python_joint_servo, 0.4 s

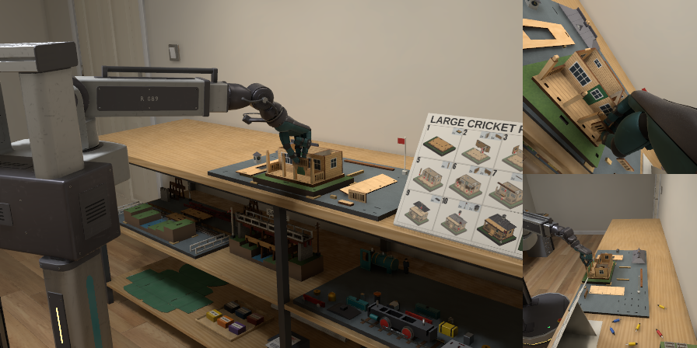R joints 44 84 35 4 -44 -31, 510 -430 115, -8 -25 -96, 94 -34 1, 1, tips 15 40 121, 24 55 121, 6 55 123, -8 29 65, -17 31 57. Torso joints 715. Base. Camera -1060 -1054 550, 87 41 -27, 42 -91 -5
arm.servo_j([0.767, 1.466, 0.035, 0.076, -0.770, -0.541])
arm.gripper.move(0.001)
arm.move_thumb(0.015, 0.040, 0.121)
arm.move_index(0.024, 0.055, 0.121)
arm.move_middle(0.006, 0.055, 0.123)
arm.move_ring(-0.008, 0.029, 0.065)
arm.move_little(-0.017, 0.031, 0.057)
torso.move(0.715)
base.move(0.000, 0.000, 0.000)

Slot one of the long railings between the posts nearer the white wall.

arm.servo_j([0.770, 1.407, 0.038, 0.091, -0.712, -0.554])
arm.gripper.move(0.000)
arm.move_thumb(0.015, 0.046, 0.119)
arm.move_index(0.023, 0.052, 0.120)
arm.move_middle(0.006, 0.052, 0.121)
arm.move_ring(-0.008, 0.029, 0.063)
arm.move_little(-0.016, 0.031, 0.059)
